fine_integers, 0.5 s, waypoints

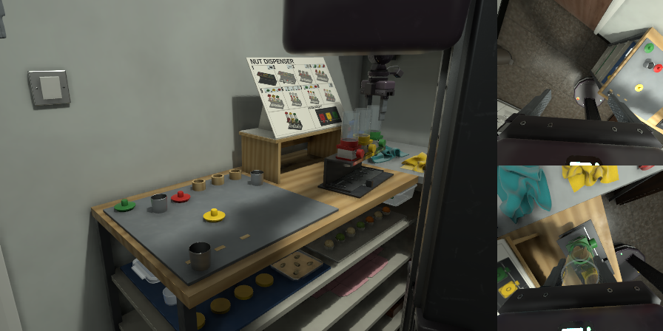R 16 -780 223, 0 0 -100, -72 69 0, 53. L 519 201 458, 0 0 -100, 0 -100 0, 110. Base. Camera 27 487 411, 33 -90 -30, -94 -34 -1
1648,-77957,22302,-12374,28856,40,5313,51945,20113,45792,-31405,2,12,11000,0,0,0

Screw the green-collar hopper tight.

1699,-77933,22302,-11305,29294,50,5083,51949,20136,45791,-31415,0,15,11000,7,8,4
